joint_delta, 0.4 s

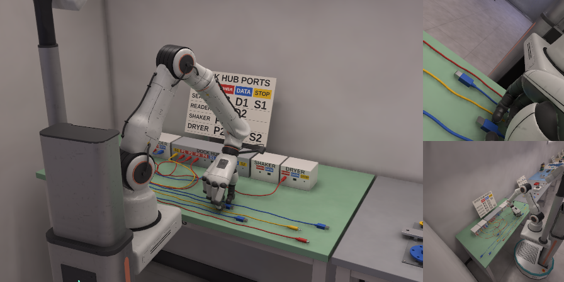R joints 23 27 115 -36 89 144, 367 -194 2, 0 0 -100, -99 13 0, 8, tips 24 46 154, 25 87 157, 9 62 105, -14 57 94, -30 55 85. Torso joints 521. Base. Camera -1066 -736 831, 87 36 -35, 38 -92 -1

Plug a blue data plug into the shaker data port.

R500500500500500500492t501506500i500493499m500500499r500500500l500500500 B500500500
